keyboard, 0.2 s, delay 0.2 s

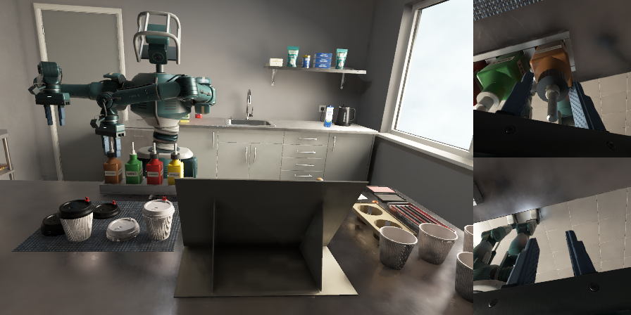R -739 205 1136, 0 100 0, -100 0 -7, 36. L -486 306 1066, 0 100 0, -92 0 40, 47. Base. Camera 467, 1 27 96, 100 -5 0

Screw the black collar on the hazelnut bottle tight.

L> x47
